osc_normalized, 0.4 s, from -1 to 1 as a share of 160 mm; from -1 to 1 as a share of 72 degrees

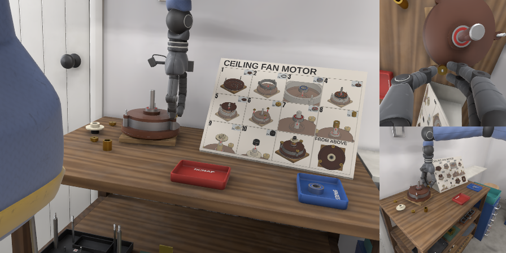R 834 -88 104, 0 0 -100, 99 16 0, 20, tips 0 -24 177, 15 18 178, -15 19 178. Base. Camera -189 -428 350, 93 26 -26, 29 -96 7

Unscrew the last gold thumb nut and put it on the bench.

[-0.002, 0.003, -0.003, 0.000, 0.001, -0.194, 0.83, 0.000, 0.000, 0.000, 0.000, -0.035, 0.000, 0.000, -0.026, 0.000, 0.000, 0.000, 0.000]
